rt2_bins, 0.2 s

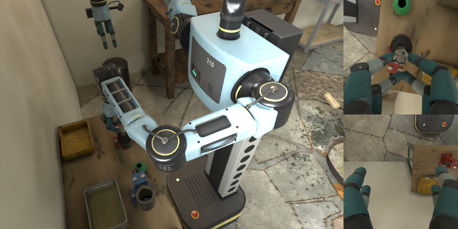R 353 -408 334, 0 0 -100, 0 100 0, 112, tips 19 -66 131, 19 66 131, -19 66 131, -19 -66 131. L 415 -76 157, -1 0 -100, 97 22 -1, 19, tips 18 18 130, 19 -17 130, -19 -2 128, -19 9 129. Base. Camera 457 494 778, -28 -63 -72, -91 41 0

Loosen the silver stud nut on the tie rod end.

0 128 128 128 128 128 128 0 128 128 128 128 128 128 128 128 128 128 128 128 131 129 128 127 127 167 246 128 128 128 128 128 128 128 128 128 128 128 128 128 128 128
